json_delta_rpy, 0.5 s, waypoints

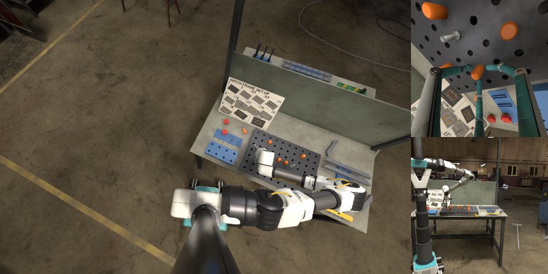R 395 -350 889, 38 -13 -92, -11 98 -19, 38, tips 0 -26 200, 22 13 199, -22 12 200. Base. Camera 28 -5 2040, 36 4 -93, 11 -99 -1

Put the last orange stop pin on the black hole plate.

{"arm": {"position": {"x": 0.5, "y": 1.0, "z": 31.6}, "rotation": {"roll": 0.0, "pitch": 0.3, "yaw": 0.3}, "thumb": {"thumb_x": 0.0, "thumb_y": 0.3, "thumb_z": 0.1}, "index": {"index_x": 0.5, "index_y": 0.3, "index_z": 0.1}, "middle": {"middle_x": -0.1, "middle_y": 0.2, "middle_z": -0.1}}}
